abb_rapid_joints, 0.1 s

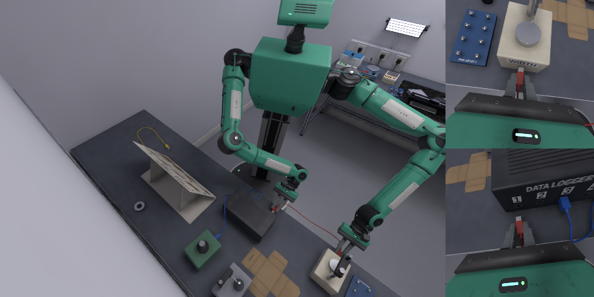R joints 65 -12 -119 81 -148 94 132, 495 125 886, 66 -25 -71, -36 -93 0, 15. L joints 73 65 -118 92 -138 11 44, 605 425 891, 58 -25 -77, -39 -92 0, 15. Torso joints 808. Base. Camera 1034 32 1879, -62 -22 -75, -34 94 1
T_ROB_R: MoveAbsJ [65.5,-11.8,-118.9,81.4,-147.8,94.2,132.3], vmax, fine, tool0;
T_ROB_R: g_MoveTo 14.9;
T_ROB_L: MoveAbsJ [73.4,65.3,-118.0,92.2,-138.1,10.7,44.0], vmax, fine, tool0;
T_ROB_L: g_MoveTo 14.9;
Set_torso [808.4];
Set_base [0.0,0.0,0.0];

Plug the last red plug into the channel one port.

T_ROB_R: MoveAbsJ [65.5,-11.8,-118.9,81.3,-147.8,94.1,132.2], vmax, fine, tool0;
T_ROB_R: g_MoveTo 0.2;
T_ROB_L: MoveAbsJ [73.9,64.3,-118.3,91.3,-137.2,10.8,43.7], vmax, fine, tool0;
T_ROB_L: g_MoveTo 0.0;
